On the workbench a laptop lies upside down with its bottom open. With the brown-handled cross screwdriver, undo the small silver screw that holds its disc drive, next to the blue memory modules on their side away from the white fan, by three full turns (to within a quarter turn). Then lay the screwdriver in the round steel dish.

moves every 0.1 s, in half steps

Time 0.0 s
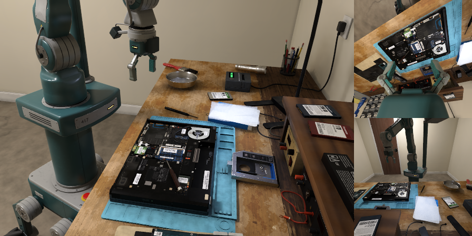C529 R480568429501600500553500585069

R498498500500500500460
R501502494502502502460
R506510487507506505460
R513524472513514510464
R521540459520522516500
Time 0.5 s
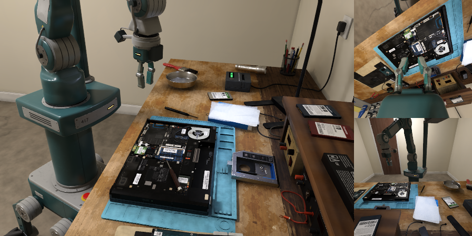C529 R482571426497600505558498582024

R530554446525528519500
R536562437529534523500
R538564433531536524500
R538564433531534524500
R536564435531534524500
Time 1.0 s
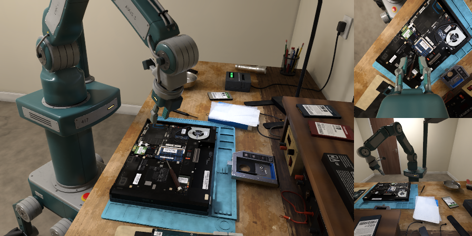C529 R493590407481590538582493557024

R536566435531534524500
R537562439529534523500
R533554443527530519500
R525542457522524515500
R515528472513516510500
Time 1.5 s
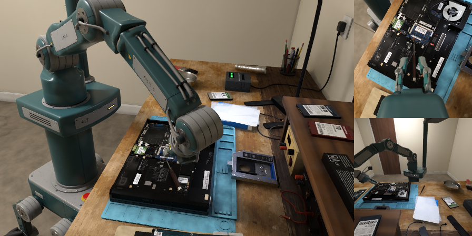C529 R501605392479573565595499531024

R508512487507508505500
hold
R500498500
hold
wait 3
R498496502
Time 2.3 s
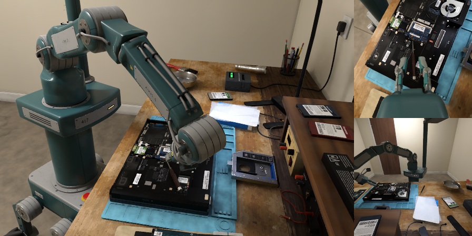C529 R502606391480572566596500529024

R498494502
R498494502
hold
hold
R498506502496500499500
R498518500490500497500
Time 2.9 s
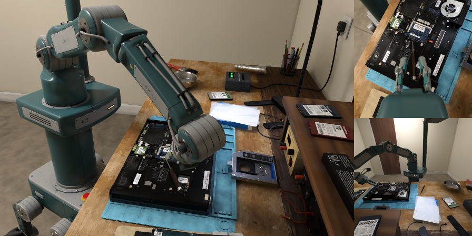C529 R502606391480572566596500529024

R498532500479500495500
R498544500473498491500
R498546502475498491500
R498540502481500492500
R498528500487500496500
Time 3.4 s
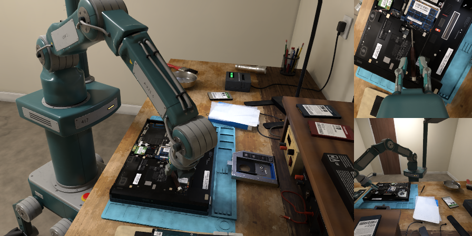C529 R502618391484585550595500530024

R498518500
R498510500
R498506500
hold
hold
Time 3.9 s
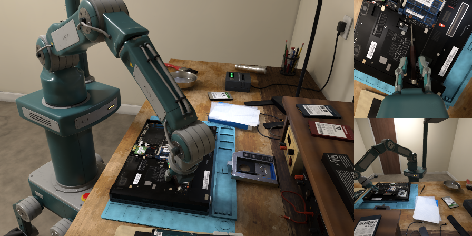C529 R502621391485587548595500530024

R498498502
hold
hold
R498498500500500500476
hold
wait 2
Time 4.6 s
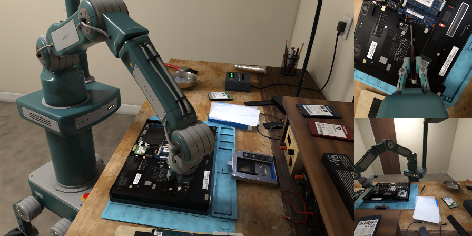C529 R502621391485587548595500530010

hold
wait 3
R498482502
R496464497498502500500
R489460477490508499500
R479466458482516498500
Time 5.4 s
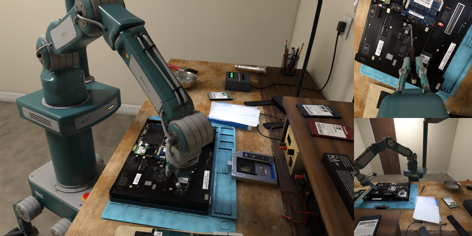C529 R500616388487589544597501526010

R471474445477522497500
R468480437473524497500
R468482434472524500500
R466482434472524500500
R466482436471524498500
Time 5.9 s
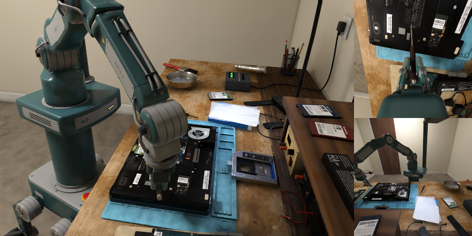C529 R493611372495597525600504505010

R466482436471524498500
R468482436471524498500
R470488441473522497500
R477508461480516499500
R488528481488510500500
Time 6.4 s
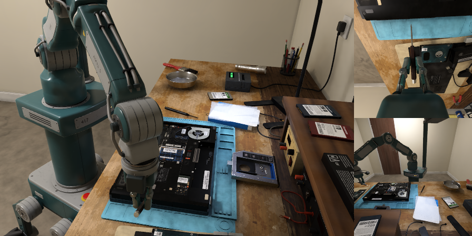C529 R484611356500600502599500484010

R496534502494506501500
R500524518
R503502528
R504478532
R506464533
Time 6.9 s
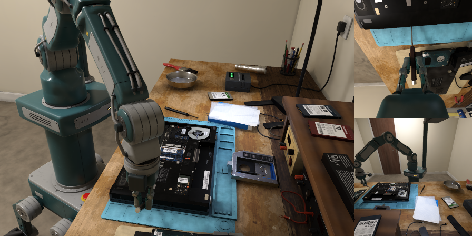C529 R485612361500600499598500482010

R505464540
R505468542
R507472543
R507478543
R505484540
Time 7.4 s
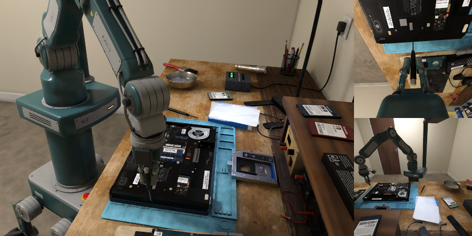C529 R487606371500600500598500482010

R504490530
R502492518
R501488508
R498480500
R498470498
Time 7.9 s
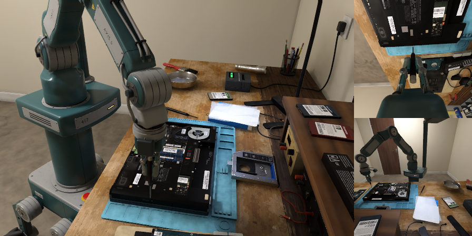C529 R488603375500600500598500482009

R498466498
R498476500
R498490500
hold
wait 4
R499496506500506500500
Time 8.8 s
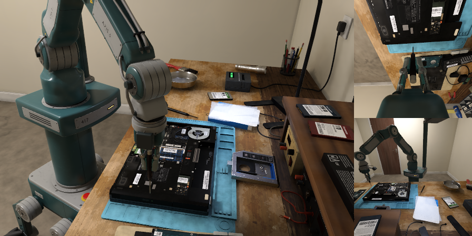C529 R488599375500600500598500482009

R500496512500514500500
R500498520500526500500
R501498528500536500500
R502498536498546500500
R503498540498552500500
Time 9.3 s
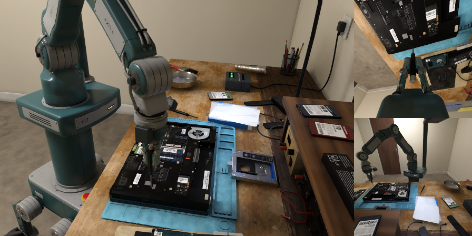C529 R488599381500600500590500455009

R501498540500554500500
R501498540500554500500
R501498540500554500500
R503498540500554500500
R503498540500554500500
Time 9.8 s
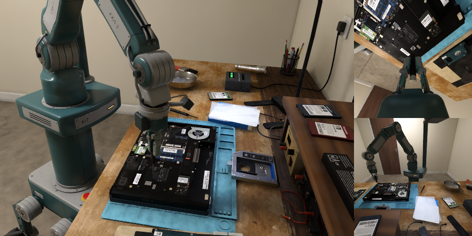C529 R489600392500600500556500417009

R501498540500554500500
R501498540500554498500
R501500540500554500500
R503498540500554500500
R503498538500552500500
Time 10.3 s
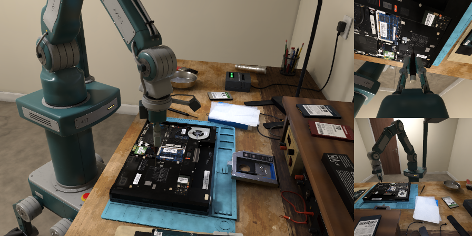C529 R490600402500600500509500400009

R500498534500548500500
R502498532500542500500
R501498524500532500500
R500498514500520500500
R497498506
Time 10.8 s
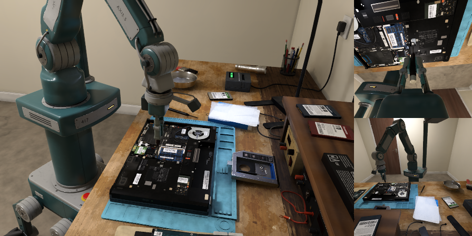C529 R491601409500600500475500403009

R498496502500502500500
R498496500
hold
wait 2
R502502498
R503508496
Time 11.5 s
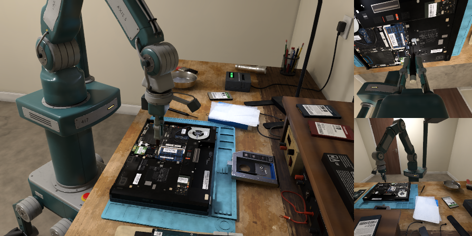C529 R491601409500600500474500403009

R501508496
R500504498
hold
hold
R498498500
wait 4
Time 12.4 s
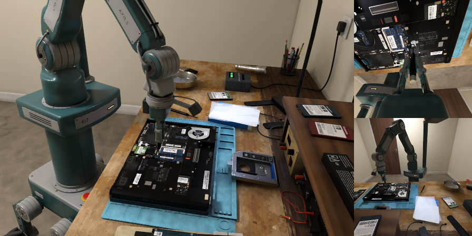C529 R492603409500600500474500403009

R498500502
R498502502
R498504502
R498504500
R498506500
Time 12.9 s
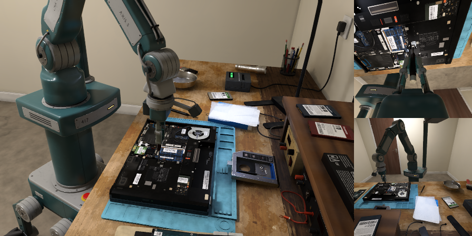C529 R492604409500600500474500403009

R496506502500494500500
R496506502500454500500
R496506502502420500500
R496506502502438500500
hold
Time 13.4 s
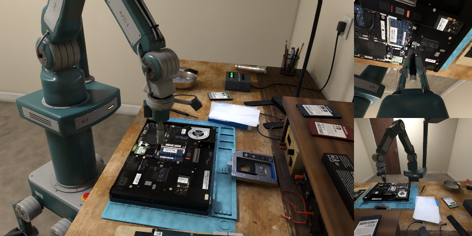C529 R492604409500600500514500401009

R496506502500494500500
hold
hold
hold
R496506502502454500500
R497506504502408500500
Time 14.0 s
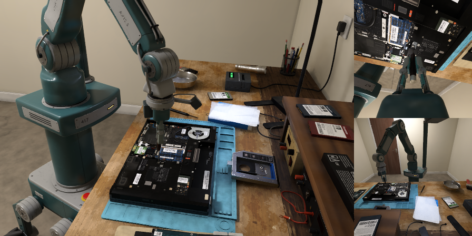C529 R492604409500600499519499402009

R495506505500390500500
R495506505500386500500
R494506503502386500500
R494506503502386502500
R492506503500386500500
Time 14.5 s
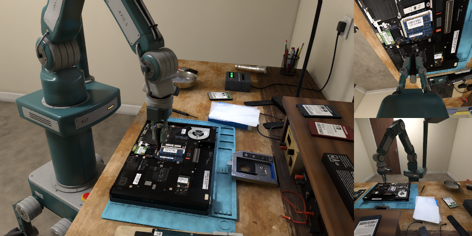C529 R491604410501600500593499464009

R492506503500386500500
R492506501502388500500
R494506499502388502500
R494506501500386502500
R494506499500386500500
